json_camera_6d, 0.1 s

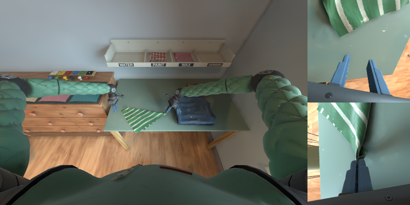R 124 82 961, -49 78 39, -11 -50 86, 2. L -359 69 962, 0 87 49, 0 49 -87, 32. Base. Head 0 52. Camera 1620, 0 -61 -79
{"right": {"position": [0.124, 0.082, 0.961], "rotation": [-0.866, -0.379, -0.325, -0.106, -0.496, 0.862], "gripper": 0.002}, "left": {"position": [-0.359, 0.069, 0.962], "rotation": [1.000, 0.003, 0.003, 0.001, 0.485, -0.874], "gripper": 0.032}, "base": [0.000, 0.000, 0.000], "head": [0.000, 0.906]}

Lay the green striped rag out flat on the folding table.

{"right": {"position": [0.124, 0.082, 0.962], "rotation": [-0.866, -0.380, -0.325, -0.106, -0.495, 0.862], "gripper": 0.003}, "left": {"position": [-0.359, 0.068, 0.940], "rotation": [1.000, 0.002, 0.002, 0.001, 0.599, -0.801], "gripper": 0.034}, "base": [0.000, 0.000, 0.000], "head": [0.001, 0.905]}
